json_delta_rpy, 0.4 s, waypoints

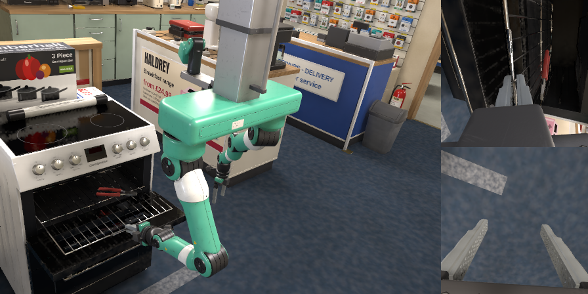R 355 -423 470, 2 -1 -100, 24 -97 1, 80. L 274 193 621, 91 -2 -42, 42 -1 91, 6. Base. Camera -709 872 1623, 58 -68 -45, -71 -69 13

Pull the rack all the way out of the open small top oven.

{"right": {"position": {"x": -3.6, "y": -0.4, "z": -0.7}, "rotation": {"roll": 0.0, "pitch": 0.1, "yaw": 0.0}}, "left": {"position": {"x": -2.8, "y": -0.3, "z": 0.0}, "rotation": {"roll": 0.0, "pitch": 0.1, "yaw": 0.0}, "grip": 0.30}, "base": {"forward": -0.3, "left": 0.0, "turn_left": 0.0}}
